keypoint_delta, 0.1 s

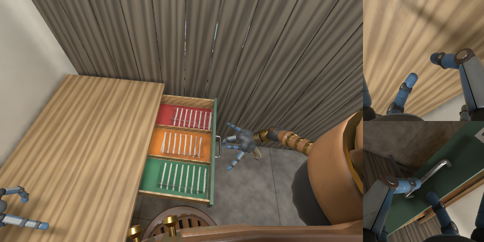R 270 973 456, -70 71 10, -70 -71 10, 23, tips 0 -20 177, 144 0 160, 0 22 177, -145 0 159. L -616 741 86, 2 99 14, -37 14 -92, 44, tips 0 32 179, 146 0 157, 0 -32 179, -146 0 157. Base. Head -15 57. Camera 1738, 0 84 54, 100 0 0

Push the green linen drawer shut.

R491508500503503500497496501t500498502i502500498m500503501r498500498 L500500500t500500500i500500500m500500500r500500500 B500500500
